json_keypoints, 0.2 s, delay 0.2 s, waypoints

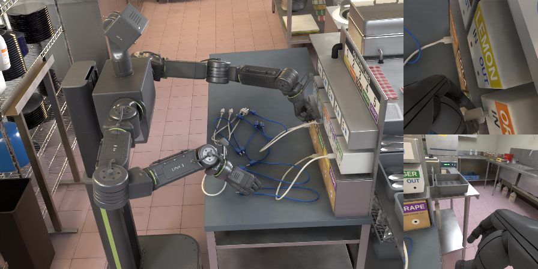R 468 -335 212, 37 44 -82, 77 -64 0, 18, tips 12 18 105, 13 60 105, 6 37 62, -8 34 55, -18 33 50. L 738 41 194, 60 -60 -53, 3 -65 76, 3, tips 7 -29 103, 13 -51 105, 6 -37 53, -9 -36 47, -18 -36 43. Base. Camera 411 -1484 1178, -6 83 -55, 100 2 -9
{"right": {"points": [423.6, -388.1, 310.0, 453.3, -323.1, 211.9, 482.2, -347.1, 211.8], "thumb": [12.4, 18.4, 104.8], "index": [12.6, 60.3, 105.3], "middle": [5.5, 36.9, 62.0], "ring": [-8.4, 34.2, 55.2], "little": [-18.1, 32.8, 50.0]}, "left": {"points": [665.7, 112.5, 257.7, 738.5, 33.5, 202.9, 737.9, 48.2, 185.6], "thumb": [6.8, -28.9, 103.0], "index": [13.0, -51.1, 105.1], "middle": [5.7, -37.4, 53.0], "ring": [-8.8, -36.0, 46.5], "little": [-18.5, -35.7, 42.6]}, "base": [0.0, 0.0, 0.000]}

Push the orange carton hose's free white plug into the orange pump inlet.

{"right": {"points": [425.0, -387.6, 309.6, 455.2, -323.4, 211.2, 483.1, -346.9, 211.2], "thumb": [13.1, 19.2, 103.8], "index": [12.5, 60.3, 105.2], "middle": [5.5, 36.9, 62.1], "ring": [-8.4, 34.2, 55.3], "little": [-17.9, 32.8, 50.1]}, "left": {"points": [669.6, 109.4, 258.2, 743.4, 31.6, 203.4, 743.1, 44.5, 188.2], "thumb": [16.2, -57.9, 88.4], "index": [20.0, -19.6, 87.1], "ring": [-8.1, -35.4, 47.2], "little": [-17.9, -34.7, 43.4]}, "base": [0.0, 0.1, 0.000]}
